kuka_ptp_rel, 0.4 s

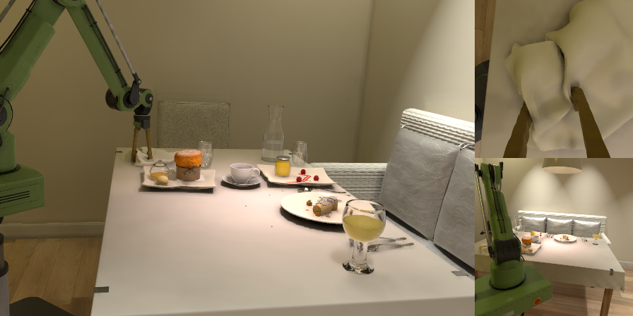R joints 4 36 146 0 89 106, 696 -42 17, 1 -1 -100, 94 -34 1, 57. Torso joints 180. Camera -790 -1472 499, 82 53 -22, 55 -83 6

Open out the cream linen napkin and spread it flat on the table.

PTP_REL {A1 0.17, A2 0.17, A3 -0.66, A4 0.01, A5 0.06, A6 -0.15}
GRIP(44.1)
